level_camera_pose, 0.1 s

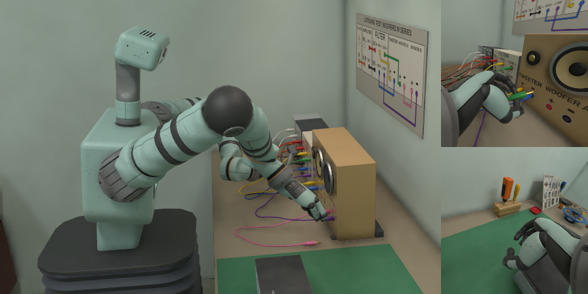R 181 568 1065, 38 89 26, 47 6 -88, 12, tips 14 23 90, 14 56 92, 5 37 62. L 167 660 1512, 81 56 -18, -32 15 -94, 2, tips 14 -28 90, 18 -47 92, 6 -38 53. Base. Camera 1562, -3 33 94, 100 9 0
R545642516538589526547506412012t500500500i500500500m500500500 L542665628581556482468515406002t500500500i500500500m500500500 B500500500

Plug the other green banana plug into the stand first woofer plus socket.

L545669625579562495483515403000t503488494i499511494
